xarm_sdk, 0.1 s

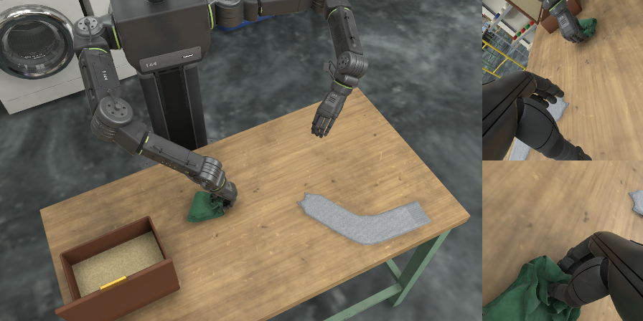R 504 32 23, -7 -36 -93, 1 93 -36, 6, tips 14 29 104, 19 48 105, 3 47 105, -11 45 103, -23 44 92. L 430 399 168, 0 0 -100, -54 84 0, 79, tips 13 7 104, 18 -85 105, 3 -85 105, -11 -86 102, -23 -84 88. Base. Camera 1287 -103 1309, -57 15 -81, 30 95 -3
right.set_servo_cartesian([504.1, 32.0, 22.8, -158.6, -3.6, 177.7])
right.set_gripper_position(61)
right.move_thumb(13.6, 29.1, 104.1)
right.move_index(18.5, 47.8, 105.1)
right.move_middle(3.4, 47.2, 104.5)
right.move_ring(-11.3, 44.5, 102.6)
right.move_little(-23.3, 44.1, 91.9)
left.set_servo_cartesian([429.6, 399.3, 168.4, -179.9, 0.1, -147.1])
left.set_gripper_position(835)
left.move_thumb(12.6, 6.9, 104.1)
left.move_index(18.1, -84.9, 105.0)
left.move_middle(3.0, -84.9, 105.2)
left.move_ring(-10.9, -85.7, 102.2)
left.move_little(-23.5, -83.9, 88.0)
base.move(0.0, 0.0, 0.0)

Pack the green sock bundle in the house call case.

right.set_servo_cartesian([504.7, 32.1, 25.1, -158.7, -3.7, 177.7])
right.set_gripper_position(0)
right.move_thumb(14.5, 45.9, 98.0)
right.move_index(17.5, 38.0, 101.3)
right.move_middle(3.8, 44.1, 103.4)
right.move_ring(-11.0, 42.6, 101.9)
right.move_little(-23.2, 44.0, 91.9)
left.set_servo_cartesian([429.6, 399.2, 168.4, -179.9, 0.1, -147.1])
left.set_gripper_position(834)
left.move_thumb(12.7, 6.2, 104.1)
left.move_index(18.0, -84.8, 105.0)
left.move_middle(3.0, -84.3, 105.2)
left.move_ring(-10.9, -85.1, 102.1)
left.move_little(-23.6, -84.7, 88.1)
base.move(-0.1, 0.1, 0.0)
